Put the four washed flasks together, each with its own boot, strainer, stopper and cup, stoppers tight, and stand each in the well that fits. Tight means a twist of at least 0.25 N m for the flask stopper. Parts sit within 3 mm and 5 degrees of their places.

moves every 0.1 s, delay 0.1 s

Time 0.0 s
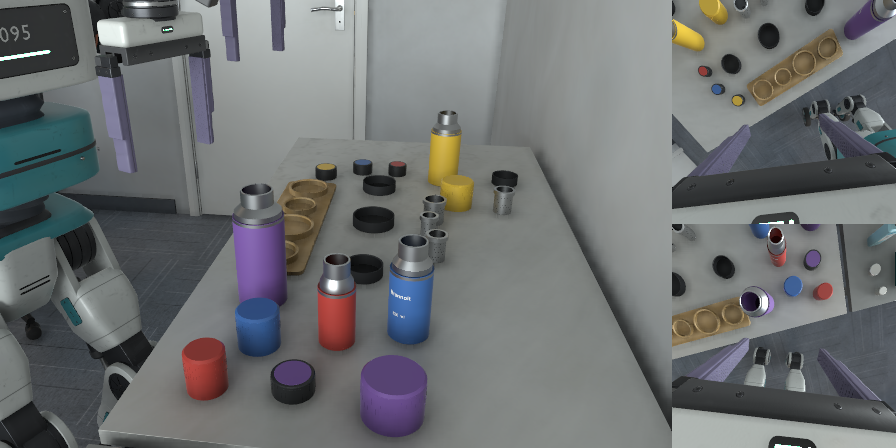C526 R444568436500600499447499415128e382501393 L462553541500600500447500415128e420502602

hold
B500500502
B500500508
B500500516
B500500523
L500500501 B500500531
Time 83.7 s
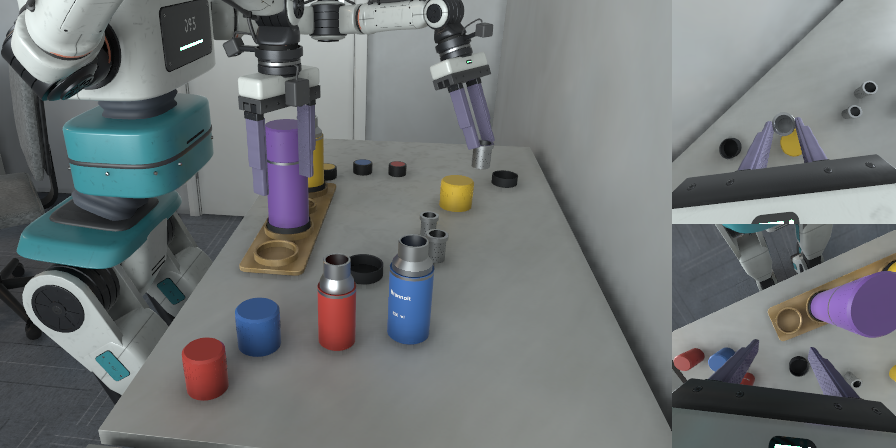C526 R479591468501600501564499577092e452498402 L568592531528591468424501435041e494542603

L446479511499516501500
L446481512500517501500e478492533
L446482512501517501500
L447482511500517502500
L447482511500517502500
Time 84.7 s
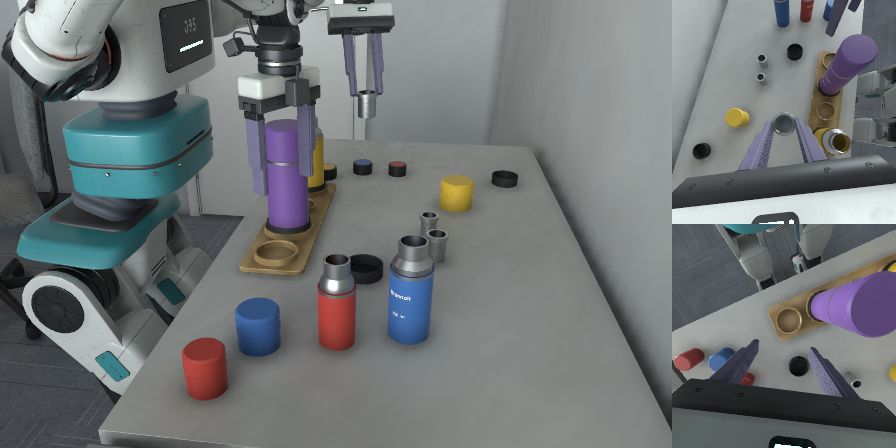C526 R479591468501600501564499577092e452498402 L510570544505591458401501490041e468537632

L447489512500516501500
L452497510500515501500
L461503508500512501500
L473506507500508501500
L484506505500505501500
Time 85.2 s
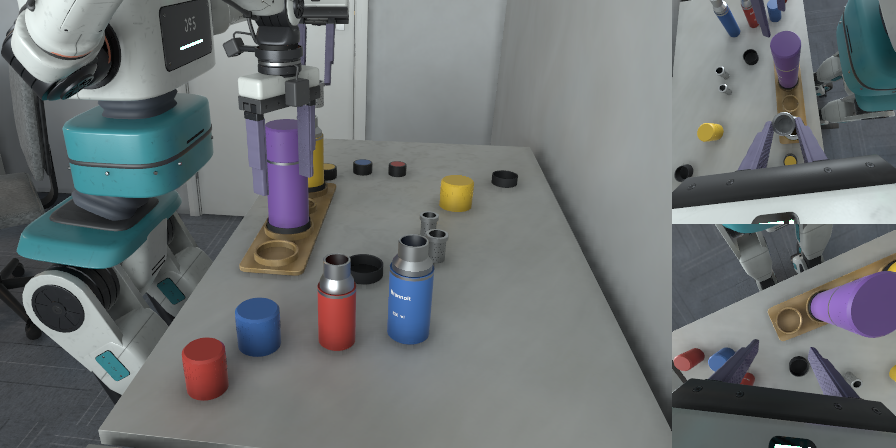C526 R479591468501600501564499577092e452498402 L487569550495591458401501513041e455536639

L492505502500503501500
hold
hold
L500500500
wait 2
L501504502
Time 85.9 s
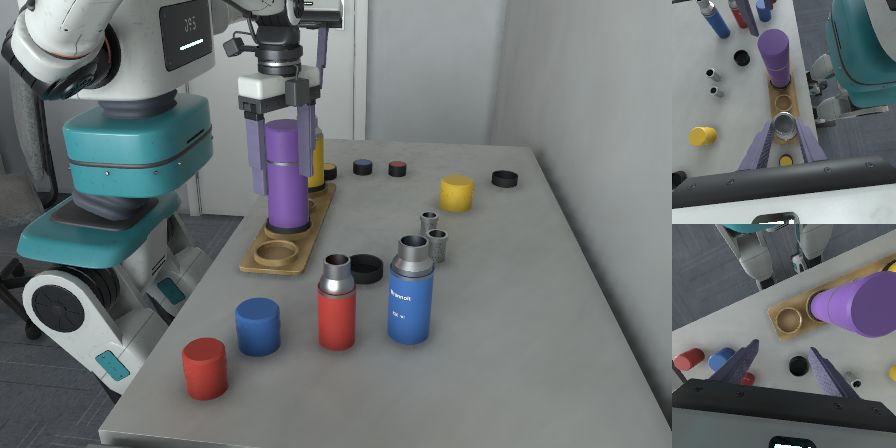C526 R479591468501600501564499577092e452498402 L485570550493591459401500516041e454536640

L501509504
L501511503
L501511501
L500512500
L500514500
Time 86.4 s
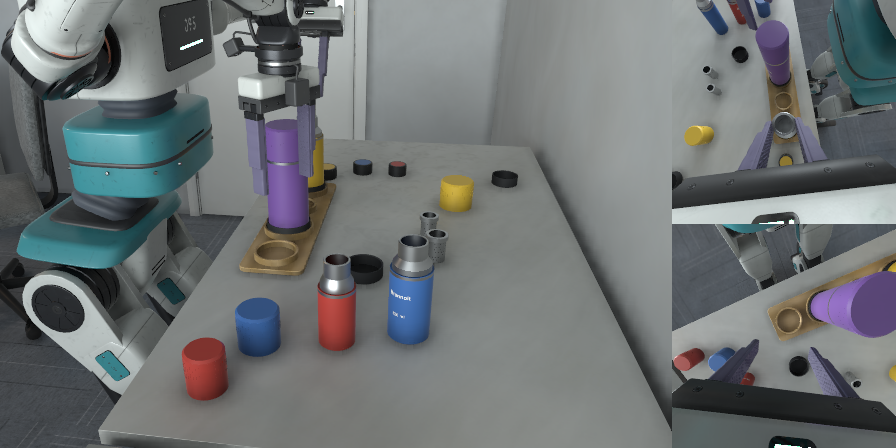C526 R479591468501600501564499577092e452498402 L485576551493591458401500516041e451537641

L500515500
L500515500
L500512501
L500508500
L500506500
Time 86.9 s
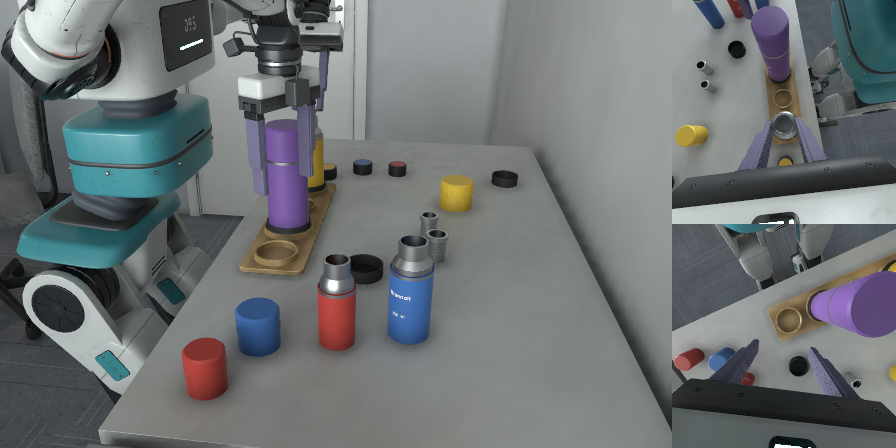C526 R479591468501600501564499577092e452498402 L485583551494591458401500515041e449537642

L501505500
L501503500
L500502500
hold
hold
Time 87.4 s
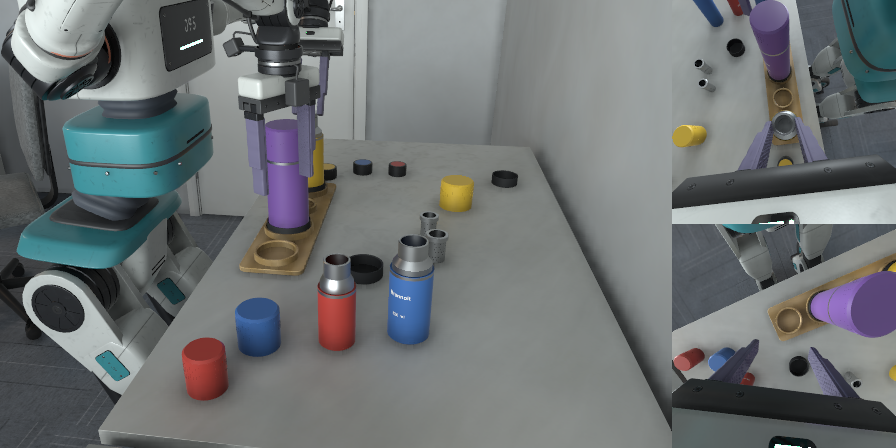C526 R479591468501600501564499577092e452498402 L485585551494591458401500515041e449538642

hold
R500495503501500501500 L500500500500500500532
R500489507502500502500
R501480514504501504500
R502472521505502507500
R503466529507502509500
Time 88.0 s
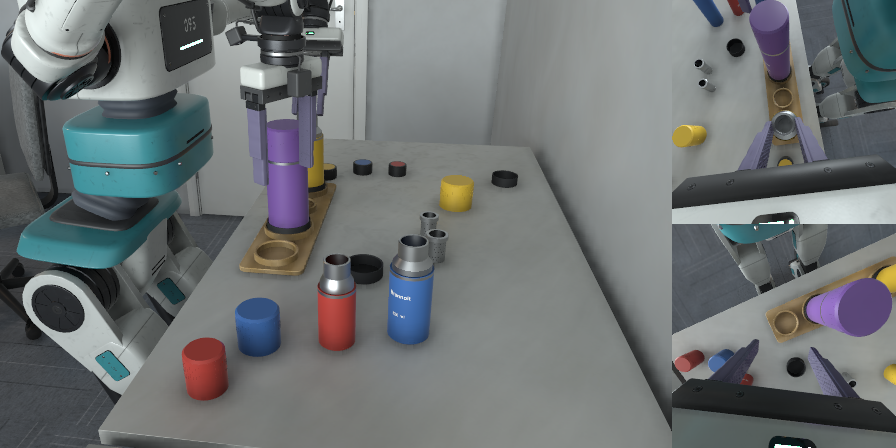C526 R479584473496600505565498576092e453497404 L485585551494591458401500515041e449538642

R503463536510502511500
R504468544512502513500
R505477551514503515500
R507487557515503517500 L501497502501500500500
R509494560517504518500 L503494505502499500500
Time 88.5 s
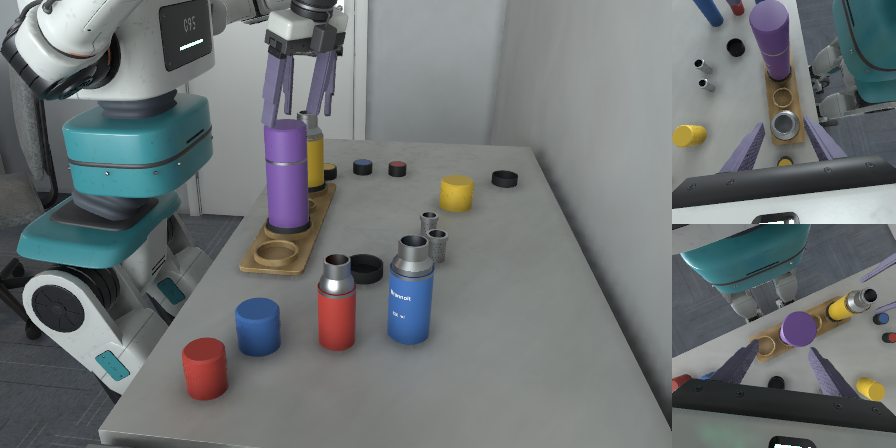C526 R482568496473593526568499573092e464501415 L485584551494591459401500515073e449538642

R510500559517504517500 L506494512505496499500
R511505556517504516500 L508500520509494499500
R511514551516504514500 L510513527513493499500
R511523544514503512500e518539524 L512527530515492500500
R510533536511503510500 L511541532515491500500
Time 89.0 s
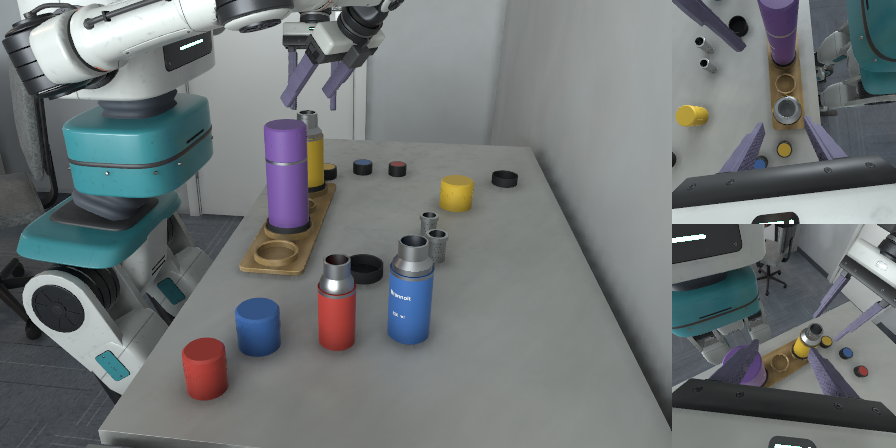C526 R487570526451569553573500569092e478521430 L489587561498596473400500506073e450538641

R509540530509503508500 L509550532514492500500
R508542526508502506500 L507552529512493500500
R508539522507502505500 L506547526511494500500
R507530516505502504500 L504536519509495500500
R505521510503502503500 L503525512506497500500
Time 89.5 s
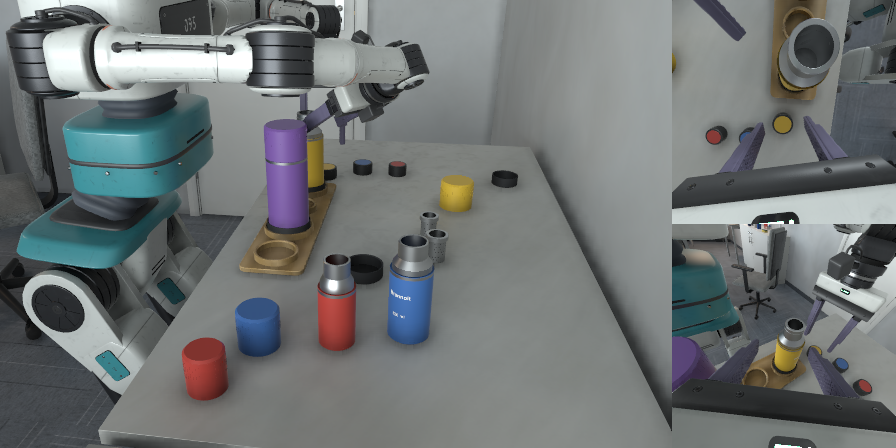C526 R492590540444552564575500566092e482542442 L494612577499600496400499492073e451541641

R502512505502501501500 L501513506503498499500
R501505502 L500505503
R500501501 L500501501
hold
hold
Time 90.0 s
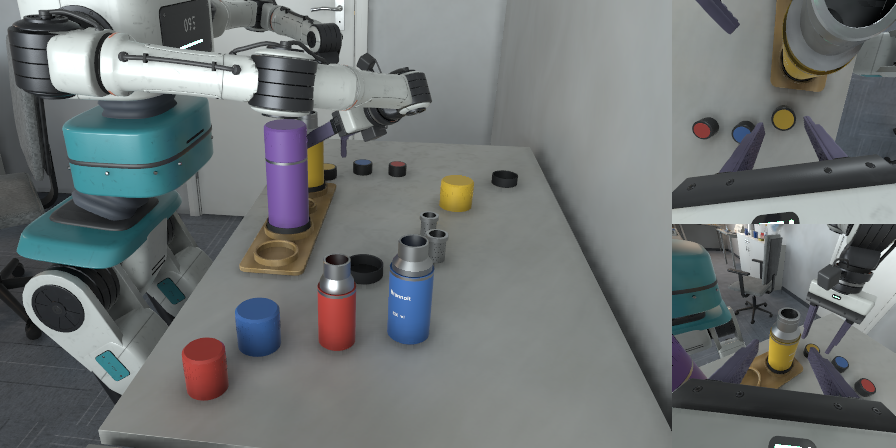C526 R493595542444550566576499565092e482545443 L494618580500600500401500490073e451542641

hold
L500504499
L500510498
L500516499501500501500
L501519500
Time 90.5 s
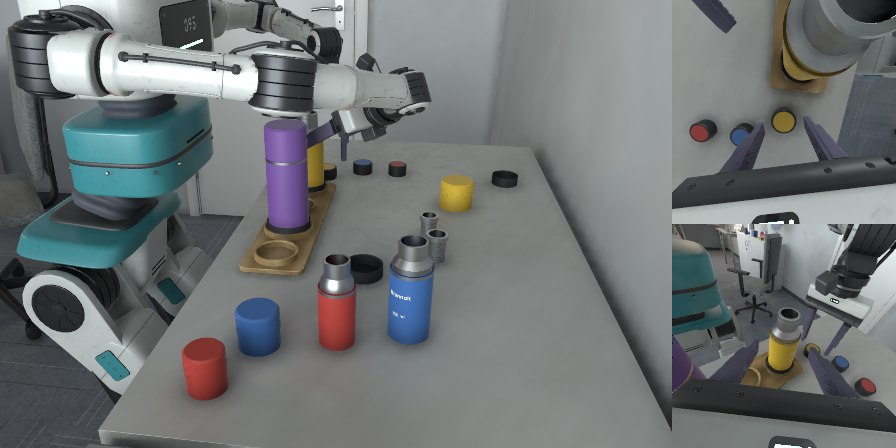C526 R493595542444550566576499565092e482545443 L494621579500600500401500490073e452543640

L500519500500500500500
L500516500
L500510499
L499504499
hold
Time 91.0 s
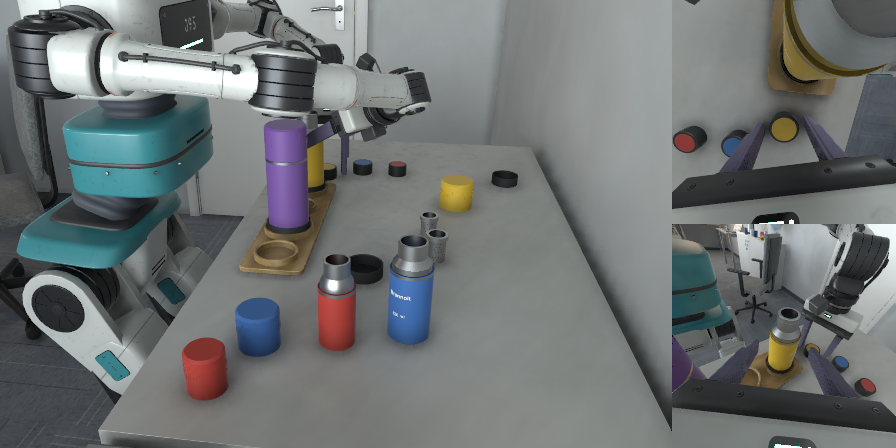C526 R493595542444550566576499565092e482545443 L494628579499600500401499490073e453545640

L500500500
hold
hold
L500500500500500500460
L500500500500500500460
L500500500500500500460
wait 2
L500500500500500500460
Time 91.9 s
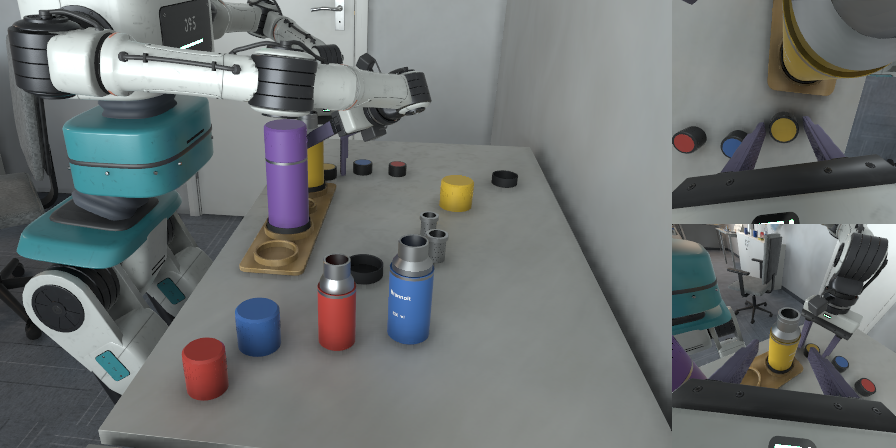C526 R493595542444550566576499565092e482545443 L494629579500600500401500490050e453545640

L500500500500500500490
L500500500500500500490
L500497500500500500490
L500492500
L499483499500499500500
L498472498500497500500
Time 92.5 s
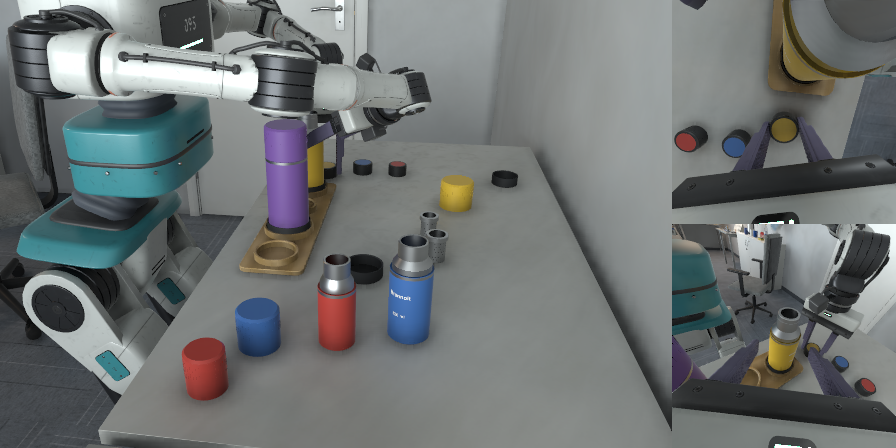C526 R493595542444550566576499565092e482545443 L494626579500600500401500490049e452544640

L498460495500493500500
L496452492500490500500e504489500
L496448489500486500500
L497446486500484501500
L496447484500482502500
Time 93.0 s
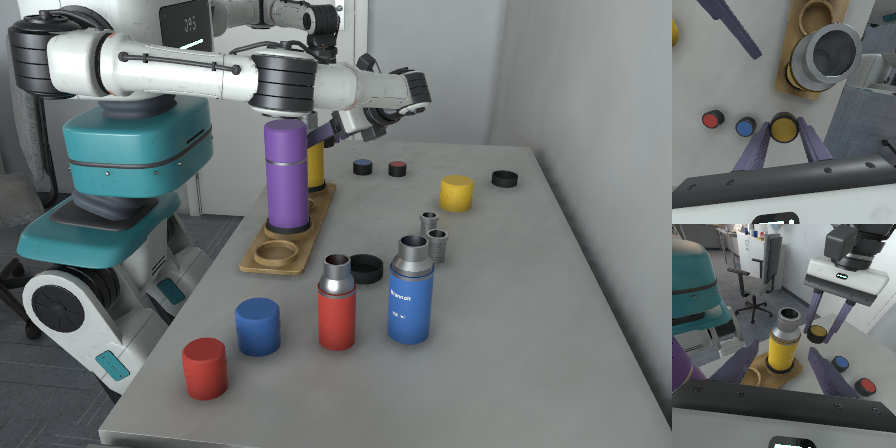C526 R493595542444550566576499565092e482545443 L493602575501600500404501471049e455540639

L496449483500480501500
L495454482500476501500
L493462480500472501500
L492473477500467501500
L491484473500463500500e525487482
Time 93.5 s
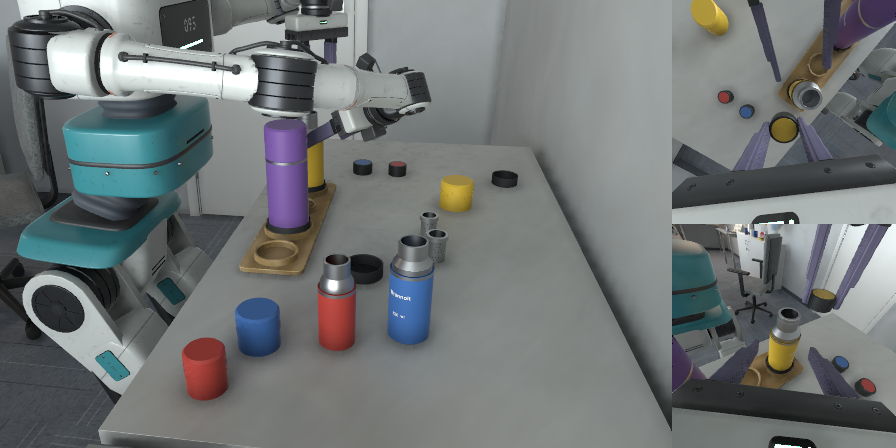C526 R493595542444550566576499565092e482545443 L490577565500600500426500432049e469535631

L491495472500463500500
L492503474500466501500
L494508479499473501500
L495509485499481500500
L497507492499489500500
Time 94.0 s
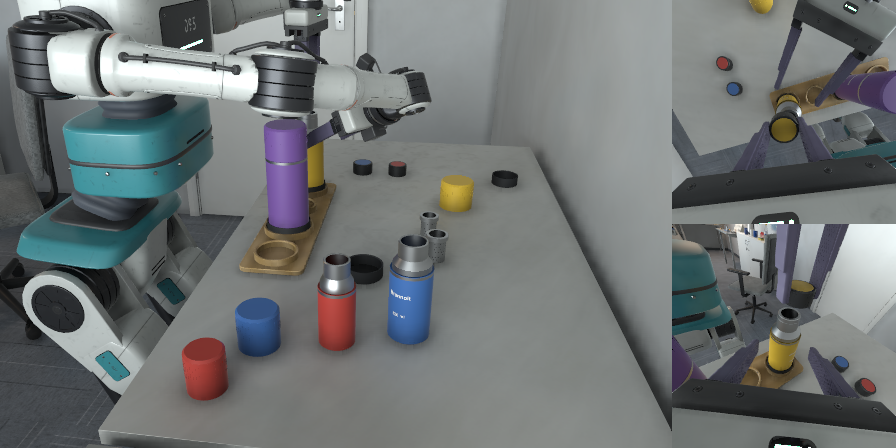C526 R493595542444550566576499565092e482545443 L485577552499600501477500403049e479531623

L499504497499495500500
L499502499
hold
L500500500
hold
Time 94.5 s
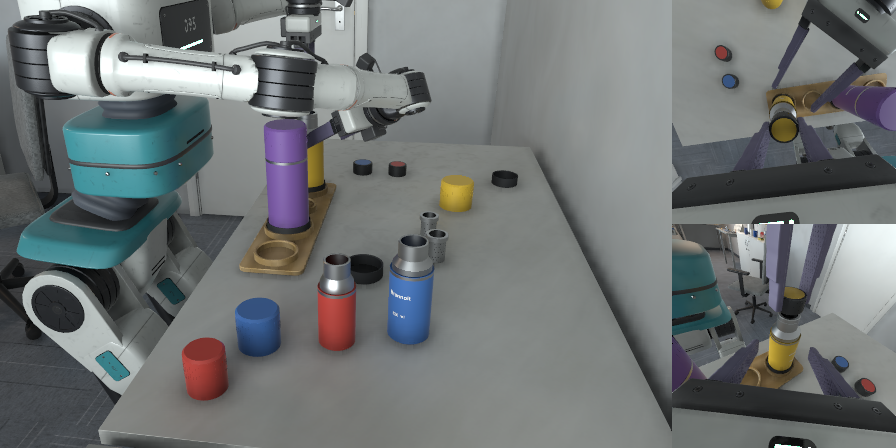C526 R493595542444550566576499565092e482545443 L485579551500600500484500401049e479532623

hold
R498502503 L500504501
R495504506 L500508502
R490508511 L500510501
R487511515 L501509500
R486513517 L500509500
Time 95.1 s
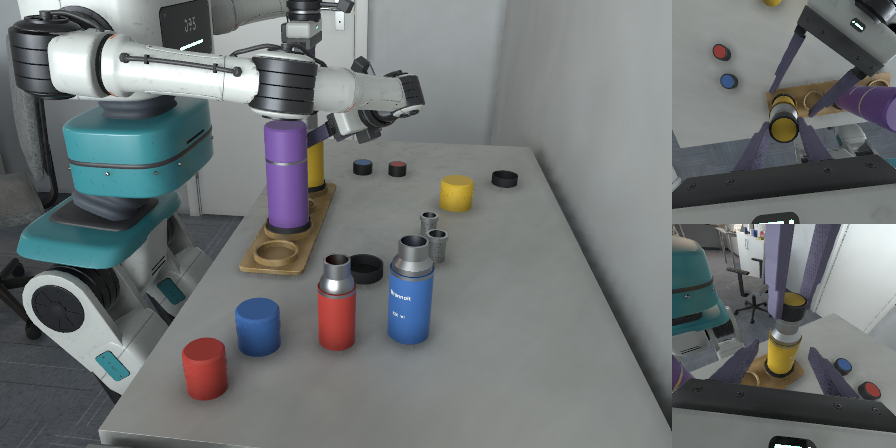C526 R489598547444550566576499565092e482547445 L485582551499600500484500401049e479534624

R486513517 L500509500
R487511514 L500507500
R490509511 L500505500
R494505506 L500503500
R497502503 L500502500
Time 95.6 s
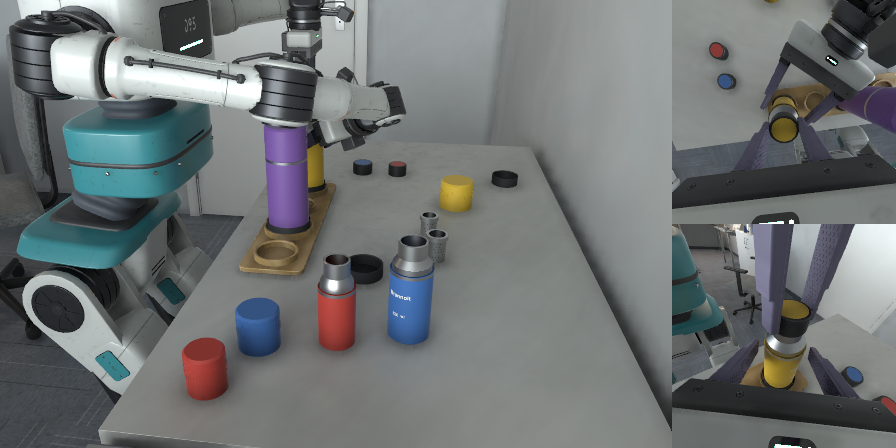C526 R483603554444550566576499565092e481550449 L485586551499600500484500401049e478535624

L500501500
hold
hold
R500500500500500501460
R500500500500500501460
R500500500500500500460
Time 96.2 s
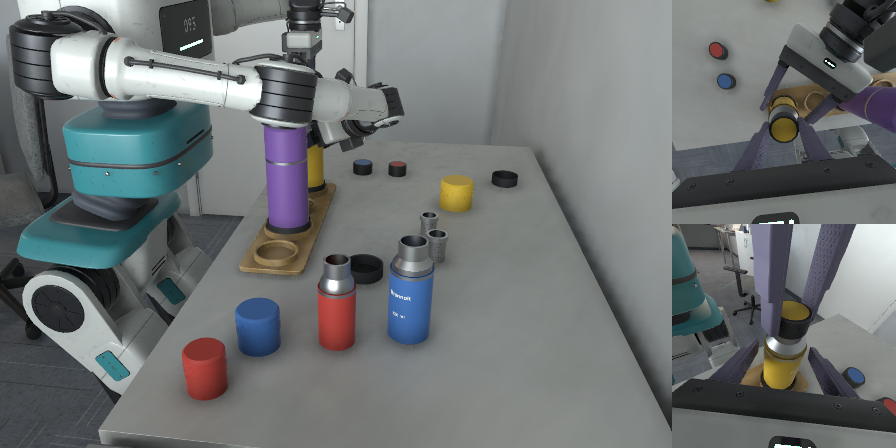C526 R483603554443549566576500565092e481550449 L485586551500600500484500401049e478535624

hold
R500500500500500500460
R501500501500500500460
R501500501500500500490
R501500500500500500490
R500500500500500500490 L500501500500512500500
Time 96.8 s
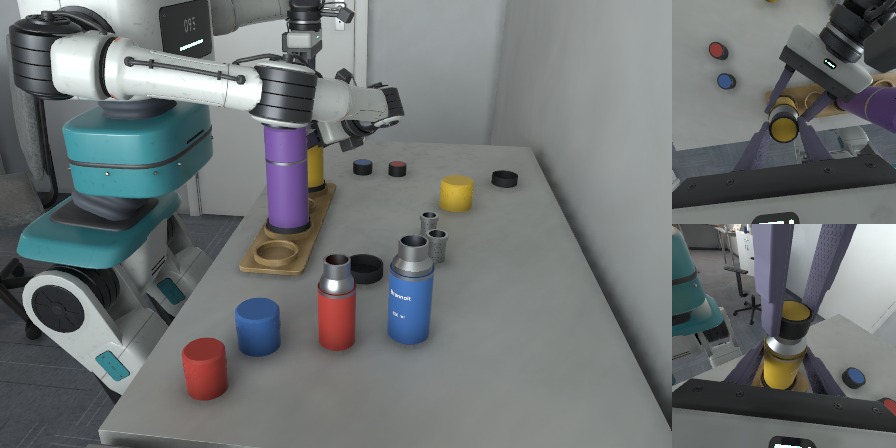C526 R483603554443550566576500566068e481550449 L485586551500600500484500401049e478535624

L499501500500533500500
L500501501500548500500
L500501501500553500500e500501499
L500501500501553500500
L500502500500553500500
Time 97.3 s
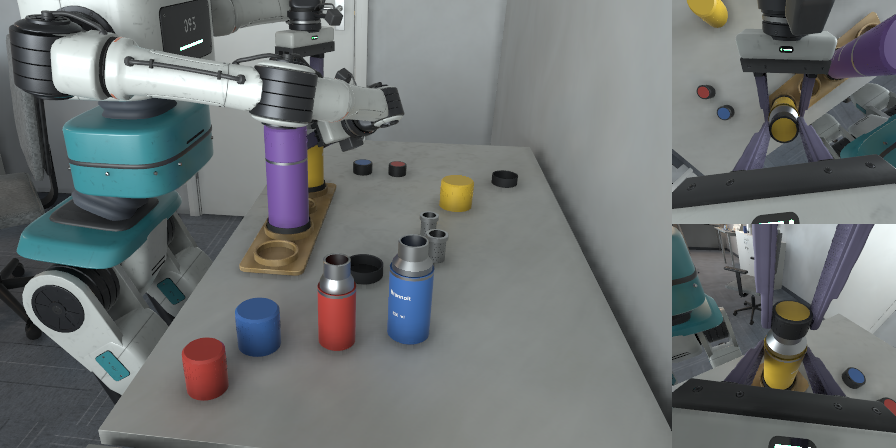C526 R483603554443550566576500565068e481550449 L485586551499600500423499437049e479536624

L500501500500553500500
L500501501500553500500
L500501500500553500500
L500501500500553500500e501502498
L500501500500553500500
